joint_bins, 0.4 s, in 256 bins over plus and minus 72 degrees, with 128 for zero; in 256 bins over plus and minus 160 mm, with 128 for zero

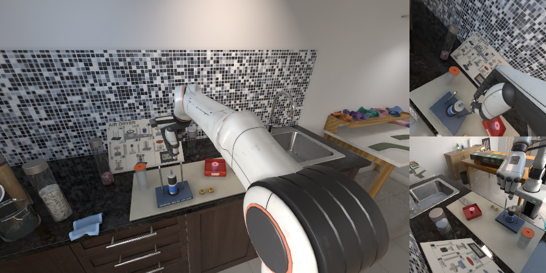R joints -8 3 89 -8 61 -31, 647 130 226, 0 -1 -100, 94 34 0, 3, tips 21 48 176, 23 81 178, 9 64 89, -14 61 80, -31 59 73. Torso joints 430. Camera 30 136 618, 86 -20 -46, -23 -97 0

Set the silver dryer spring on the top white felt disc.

125 127 138 130 118 132 0 128 128 128 128 128 128 128 128 128 128 128 128 128 128 128 128
